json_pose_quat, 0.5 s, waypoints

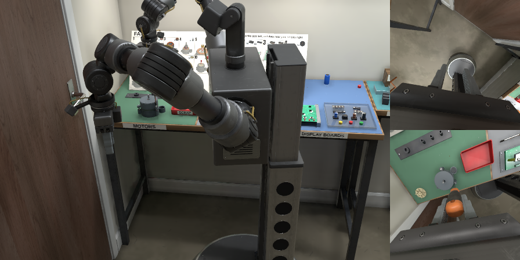R 368 -421 225, 0 0 -100, -96 28 0, 31. L 428 280 302, 0 0 -100, 13 -99 0, 39. Base. Camera 165 1321 962, 2 -86 -51, -100 1 -4
{"right": {"position": [0.368, -0.421, 0.225], "rotation": [0.001, 0.601, -0.800, 0.001], "gripper": 0.031}, "left": {"position": [0.428, 0.280, 0.302], "rotation": [0.001, 0.998, 0.063, -0.001], "gripper": 0.039}, "base": [0.000, 0.000, 0.000]}

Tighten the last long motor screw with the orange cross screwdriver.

{"right": {"position": [0.367, -0.420, 0.221], "rotation": [0.001, 0.558, -0.830, 0.001], "gripper": 0.022}}
